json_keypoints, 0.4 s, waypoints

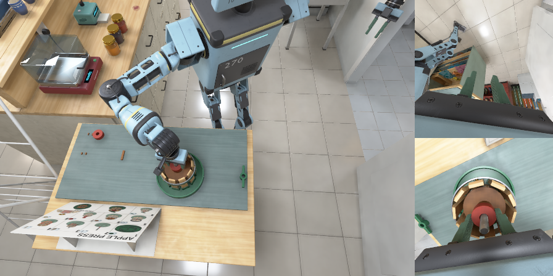R 389 -476 155, 1 0 -100, -62 -78 0, 49. L 234 640 248, 20 -44 -88, 92 38 2, 34. Base. Camera 765 -473 1051, -43 16 -89, 44 90 -4
{"right": {"points": [388.3, -475.8, 275.2, 410.5, -449.1, 155.2, 367.4, -503.6, 155.2]}, "left": {"points": [209.7, 693.0, 353.2, 258.6, 650.4, 248.7, 208.9, 629.8, 247.7]}, "base": [0.0, 0.0, 0.000]}

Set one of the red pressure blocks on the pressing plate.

{"right": {"points": [388.1, -475.9, 272.6, 414.7, -443.7, 152.6, 363.0, -509.1, 152.6]}, "left": {"points": [209.9, 692.9, 353.3, 258.8, 650.3, 248.8, 209.0, 629.7, 247.8]}}
